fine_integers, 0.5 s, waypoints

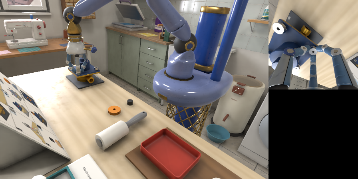R 499 -298 85, 0 0 -100, 99 14 0, 20, tips 0 -18 146, 15 9 145, -16 9 145. Base. Camera 801 448 410, -60 -64 -48, -75 65 6
49946,-29795,8540,20619,23689,12,1997,0,-1778,14610,1499,948,14495,-1599,919,14478,0,0,0

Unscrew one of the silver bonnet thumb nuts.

49964,-29794,8534,20634,23676,10,2952,0,-2260,14640,1905,1218,14531,-2037,1077,14507,-1,11,1
